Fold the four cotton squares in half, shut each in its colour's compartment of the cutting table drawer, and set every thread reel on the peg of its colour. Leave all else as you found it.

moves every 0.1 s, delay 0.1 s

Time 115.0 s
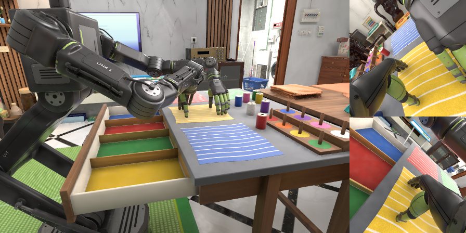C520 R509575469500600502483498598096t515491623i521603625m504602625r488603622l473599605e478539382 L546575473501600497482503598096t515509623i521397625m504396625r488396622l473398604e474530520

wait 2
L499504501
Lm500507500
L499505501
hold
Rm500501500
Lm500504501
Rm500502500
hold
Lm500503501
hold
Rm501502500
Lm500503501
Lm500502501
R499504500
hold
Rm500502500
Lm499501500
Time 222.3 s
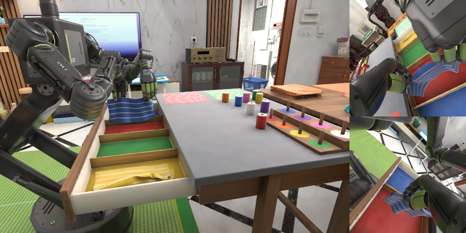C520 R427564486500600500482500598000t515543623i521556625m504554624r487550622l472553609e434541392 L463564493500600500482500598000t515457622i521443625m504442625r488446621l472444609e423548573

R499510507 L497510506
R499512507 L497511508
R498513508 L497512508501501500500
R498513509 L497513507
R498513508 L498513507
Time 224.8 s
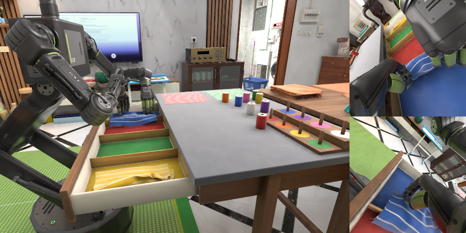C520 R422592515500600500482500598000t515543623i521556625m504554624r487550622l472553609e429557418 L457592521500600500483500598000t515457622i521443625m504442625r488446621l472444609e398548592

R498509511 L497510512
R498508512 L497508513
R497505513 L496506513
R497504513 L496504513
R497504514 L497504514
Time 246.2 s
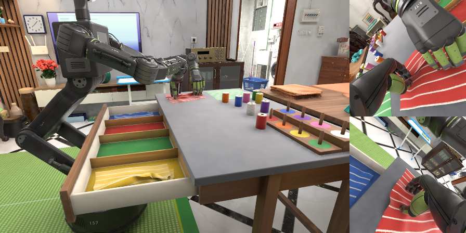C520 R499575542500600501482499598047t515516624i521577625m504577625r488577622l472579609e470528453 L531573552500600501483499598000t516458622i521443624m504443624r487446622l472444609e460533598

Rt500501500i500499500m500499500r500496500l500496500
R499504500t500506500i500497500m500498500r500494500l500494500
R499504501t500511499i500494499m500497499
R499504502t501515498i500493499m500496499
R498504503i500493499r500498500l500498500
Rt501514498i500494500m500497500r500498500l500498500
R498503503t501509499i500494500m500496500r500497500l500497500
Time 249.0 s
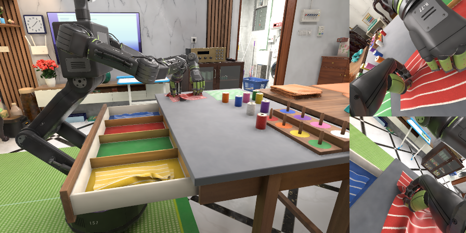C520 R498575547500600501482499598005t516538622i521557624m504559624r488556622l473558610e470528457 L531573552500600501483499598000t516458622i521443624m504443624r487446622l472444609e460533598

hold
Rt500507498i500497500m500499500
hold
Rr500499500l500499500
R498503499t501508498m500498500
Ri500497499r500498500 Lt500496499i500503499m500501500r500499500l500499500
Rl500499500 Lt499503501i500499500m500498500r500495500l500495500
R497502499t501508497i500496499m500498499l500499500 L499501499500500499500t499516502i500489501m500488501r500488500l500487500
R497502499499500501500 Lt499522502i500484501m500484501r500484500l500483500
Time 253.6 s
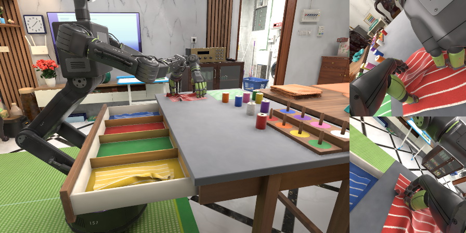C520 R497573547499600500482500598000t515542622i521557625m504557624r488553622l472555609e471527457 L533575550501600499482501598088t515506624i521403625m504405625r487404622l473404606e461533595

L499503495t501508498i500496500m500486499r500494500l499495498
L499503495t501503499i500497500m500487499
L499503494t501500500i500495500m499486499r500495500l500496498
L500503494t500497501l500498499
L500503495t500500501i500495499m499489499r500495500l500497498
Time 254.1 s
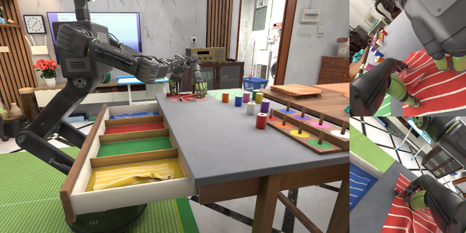C520 R497573547499600500482500598000t515542622i521557625m504557624r488553622l472555609e471527457 L534575549501600499482501598096t516513623i521397625m504391625r487397622l472398604e461533594

L499503495t499500500
L499503495m500495499l500498499
Lt500497501m500499500
Lt500497501m500501500
Lm500502500
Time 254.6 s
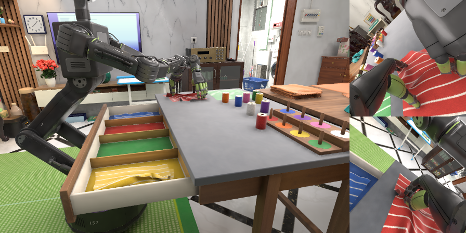C520 R497573547499600500482500598000t515542622i521557625m504557624r488553622l472555609e471527457 L534575547501600499482501598096t515514622i521395624m504386624r487393622l472396602e461533593

Lt500497501m500503501
Lt500496501m500504501
Lm500505501
L499503500500500500500m501506501
L499501500498500499500t500497501m501507501
L499500501495500499500m501507502
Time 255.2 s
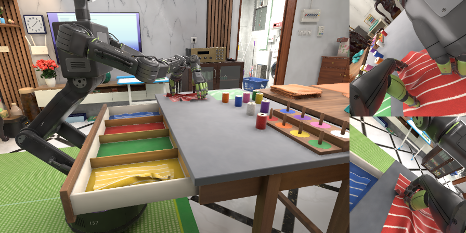C520 R497573547499600500482500598000t515542622i521557625m504557624r488553622l472555609e471527457 L534575547501600498482502598096t515513623i521395624m504392625r487393622l472395602e461533593

L499500502493500499500i500499500m500503501
L498501502494500499500m499500500
L498502503496500499500
L498504504
L498504506m500499500
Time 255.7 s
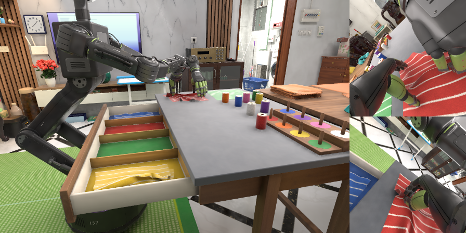C520 R497573547499600500482500598000t515542622i521557625m504557624r488553622l472555609e471527457 L534574548503599490482511598096t515510624i521394624m504394625r487393622l472395602e460534595

L497504508
L497504510
L497505512t500504499
L497505513t500507498
L496505513t499510497
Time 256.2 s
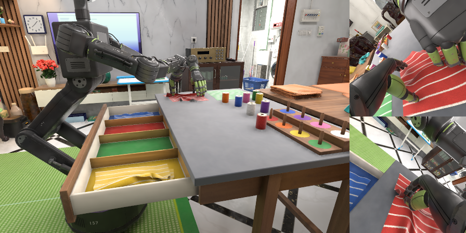C520 R497573547499600500482500598000t515542622i521557625m504557624r488553622l472555609e471527457 L533574552503599490482511598094t515502625i521394624m504394626r487393622l472395602e459535598

L496505513t500511496
L497505511t500512496
L498504507t500511496
L498504504t501508498
Lt501504499
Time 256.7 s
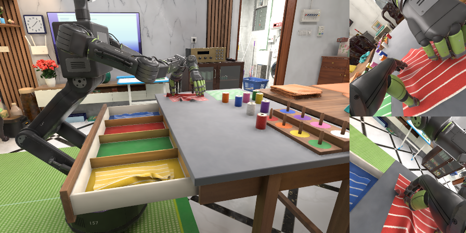C520 R497573547499600500482500598000t515542622i521557625m504557624r488553622l472555609e471527457 L532574556503599489482511598096t515510622i521394624m504394626r487393622l472395602e458535600

Lt501502500
Lt501501500
Lt501500500
hold
Lt502499500
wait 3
Lt502499501
hold
hold
Lt502500500
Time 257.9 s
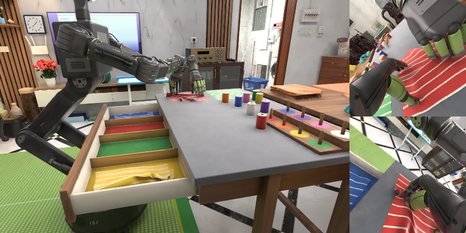C520 R497573547499600500482500598000t515542622i521557625m504557624r488553622l472555609e471527457 L532574556503599490482510598096t515508623i521394624m504394626r487393622l472395602e458535600

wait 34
Lt501500500
hold
hold
hold
hold
L498501499500500501500t501496501i500503501m500504500r500504500l500503501
L498498499501500501500
L498495497503500501500l500502501
L499492495504500501500t500492503i500507501m500505500r500504499l500501501
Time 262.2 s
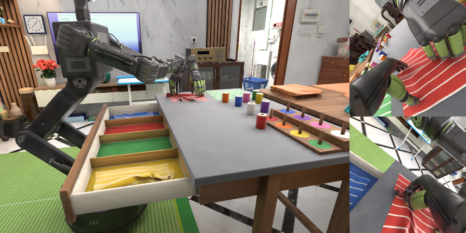C520 R497573547499600500482500598000t515542622i521557625m504557624r488553622l472555609e471527457 L532574556502600491482509598094t516505624i521397625m504397626r487397622l472398603e458534600

L500493491504500501500t499496501i500509501m501500500r500506499l500504503
L501496489503500500500t499493501i500503501m501500500
L501499487503501500500t499499499i500501500m500504500r500504500l500501500
L501500488t499492499i500509499m500511500r500513500l500507503
L501503491502500500500t500492499i500509499m499511500r500513500l500512503
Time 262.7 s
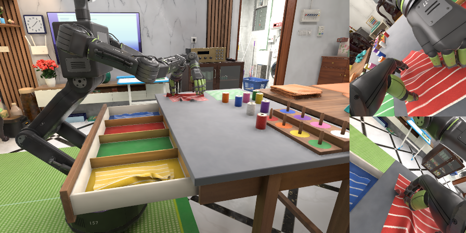C520 R497573547499600500482500598000t515542622i521557624m504557624r488553622l472555609e471527457 L533571551500600498483502598082t515499625i521403626m504401626r487404621l473403606e461532596

L500507495t500490500i500508499m500512500r500513500l500512503
L499508496t500489500i500511500m500512500r500512500l500512501
L499507498t500491500i500512500m500512500r500505500
L499504499500500500500t500501500i500501500m500500499r500501500l499499498
L499501500t500496499i500502499m500501499r500502500l499500499
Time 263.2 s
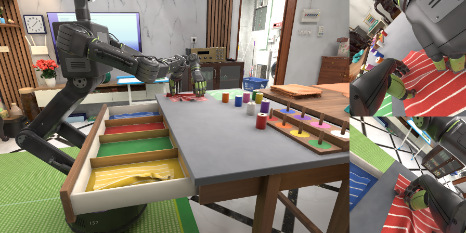C520 R497573547499600500482500598000t515542622i521557624m504557624r488553622l472555609e471527457 L533574549500600499482501598048t515484625i521422626m504420626r487422621l473421610e461533594

Lt500498500i500503500m500505500l500501499
Li500505500m500503500r500505500l500505500
Lt500493499i500506500m500504500r500504500l500504500
Lt500501500i500501500m499500500r500502500l500501500
Lt500496500i500502500m500502500r500503500l500503500
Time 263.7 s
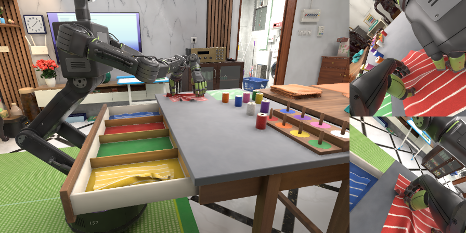C520 R497573547499600500482500598000t515542622i521557624m504557624r488553622l472555609e471527457 L533574550500600499482501598041t515480624i521425625m504422625r487426621l472424609e461533595

Lt500492499i500504500m500504500r500503500l500503500
L499501499t501489498i500505499
L499503499m500504500r500503500l500503500
L499504499t500498500i500503500m500503500r500504500l500504500
L499504499t500502501i500501500
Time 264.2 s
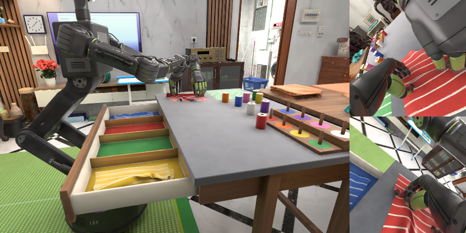C520 R497573547499600500482500598000t515542622i521557625m504557624r488553622l472555609e471527457 L533575550500600499482501598027t516471622i521430624m504426625r487430621l472427609e461533594

L499503499r500503500l500503500
L499504500m500501500r500502500l500502500
Lt500502501i500499501
Lt500503501
Ll500501500
Lm500501500r500501500l500502500
L499505500i500499500l500501500
Lt499504500r500498500l500498500
L499504499t499505500i500497500r500495500l500494500
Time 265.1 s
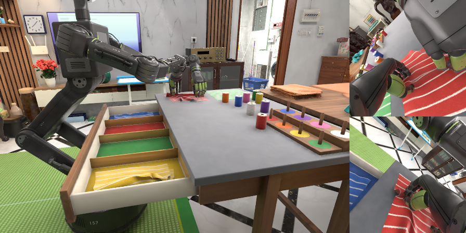C520 R497573547499600500482500598000t515542622i521557624m504557624r488553622l472555609e471527457 L533575549500600499482501598027t516473624i521432625m504429625r487434621l472432609e461533594

Lt499503501i500499501r500496500l500496500
L499504499t500499500r500502500l500502500
L499504498t500494500i500502500m500501500
L499504498t500489498i500504499m500503500r500504500l500504500
L499504498t501488498i500504499r500502500l500502500
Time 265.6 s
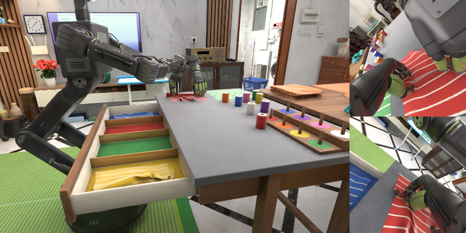C520 R497573547499600500482500598000t515542622i521557624m504557624r488553622l472555609e471527457 L533575549500600499482501598026t516473624i521434625m504431625r487434621l472432609e461533594

L499504497t501488497i500504499r500502500l500502500
L499503497t500492498i500504499m500502499r500503500l500503500
L499503498t500496499m500502500r500503500l500503500
hold
L499503499t500498500r500502500l500502500
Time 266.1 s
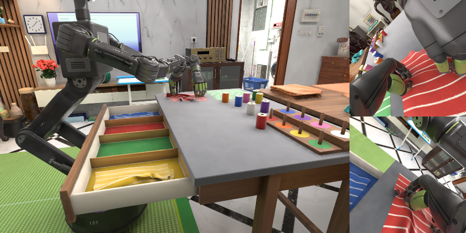C520 R497573547499600500482500598000t515542622i521557624m504557624r488553622l472555609e471527457 L533575548500600499482501598009t516461621i521440623m504435624r487438621l472436609e461533593

L499504498i500502500
L499504498t500497499m500501500
L499503498m500501501r500501500l500501500
L499504499t500498500i500501501r500502500l500502500
L499504499m500500501
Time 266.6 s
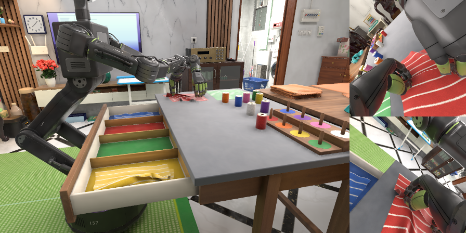C520 R497573547499600500482500598000t515542622i521557624m504557624r488553622l472555609e471527457 L534575547500600499482501598003t516458621i521443623m504438623r487440621l472438609e461533592

Lt500498500i500501501m500500501
Lt500498499i500501500m500501500r500502500l500502500
Lt500497499i500501500r500502500l500502500
Li500501500r500502500l500502500
hold
Li500501500m500501501
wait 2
Lt500498500i500501500m500501500r500501500l500501500
L498504502
L498504503i500501500
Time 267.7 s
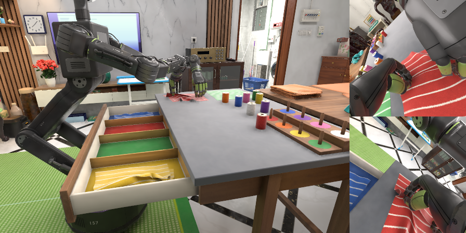C520 R497573547499600500482500598000t515542622i521557624m504557624r488553622l472555609e471527457 L534575546501600499483501598000t516456621i521445624m504440624r487443621l472441609e461533592

L498504504t500499500i500501500
L498504505t500505502i500499501m500499501r500497500l500497500
L498505506t499514503i500494501m500495501r500492500l500493500
L497505506t499512503m500498501r500494500l500495500
L497505506t499514502i500491501m500493501r500491500l500492500
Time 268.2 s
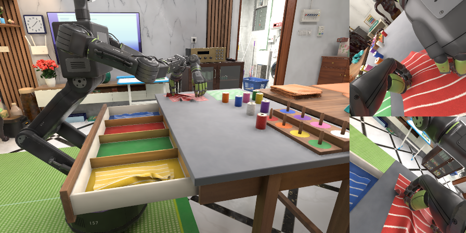C520 R497573547499600500482500598000t515542622i521557624m504557624r488553622l472555609e471527457 L533575548501600498482502598009t515463623i521439625m504438625r487439621l472438609e461533593

L498505505t500508501i500494500m500498500r500497500l500497500
L498505505t500514501i500489500m500492500r500493500l500492500
L498505505t500510501i500492500m500496500r500498500l500498500
L498504506t500517501i500488500m500490500r500493500l500492500
L498504505t500515501i500493500m500494500r500498500l500498500
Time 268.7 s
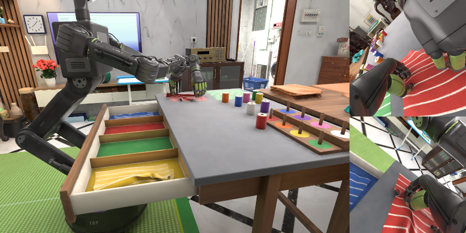C520 R497573547499600500482500598000t515542622i521557624m504557624r488553622l472555609e471527457 L533575550501600499482501598025t515470623i521429625m504431625r487431621l472430609e461533595

L498504505t500521500i500489500m500489500r500493500l500493500
L497504505i500498500m500495500r500497500l500497500
L497504505t500521499i500498500m500494500r500493500l500493500
L498504505t500516500
L498504504t500505500r500501500l500501500
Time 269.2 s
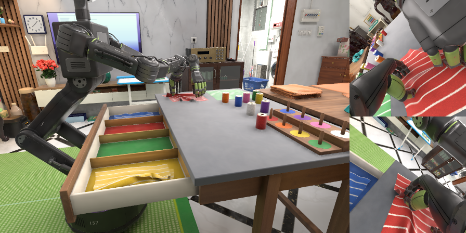C520 R497573547499600500482500598000t515542622i521557624m504557624r488553622l472555609e471527457 L533575552501600499482501598055t515490623i521419625m504421625r487424621l472422610e460533596

L498504503t500488500i500504500m500502500
Lt500480500i500507500m500504500
L498505501t501479499i500508500m500506500
Lt501484499
Lt501486499i500506500m500503500r500501500l500501500
